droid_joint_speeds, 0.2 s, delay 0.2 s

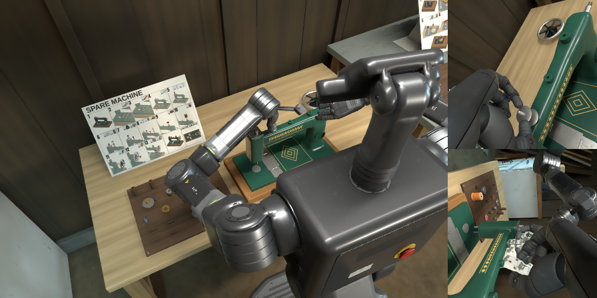R joints 8 62 -7 122 -74 53 85, 400 -213 280, 66 32 -68, -27 94 19, 10, tips 15 29 124, 15 64 125, 6 43 75, -10 40 66, -22 39 59. L joints 60 13 -64 99 38 -80 38, 472 -71 231, 2 -1 -100, -82 57 -3, 10, tips 17 -29 107, 18 -63 108, 6 -45 64, -10 -42 57, -22 -42 52. Torso joints 372. Base. Camera -245 318 1036, 64 -18 -75, -36 -93 -8

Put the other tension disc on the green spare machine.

[0.00, 0.00, 0.00, 0.00, 0.00, 0.00, 0.00, 0.90, 0.000, 0.000, 0.000, 0.000, 0.000, 0.000, 0.000, 0.000, 0.000, 0.000, 0.000, 0.000, 0.000, 0.000, 0.000, -0.02, 0.01, -0.01, 0.00, -0.02, 0.02, 0.00, 1.00, 0.000, 0.000, 0.000, 0.000, 0.000, 0.000, 0.000, 0.000, 0.000, 0.000, 0.000, 0.000, 0.000, 0.000, 0.000, 0.000, 0.000, 0.000, 0.00]
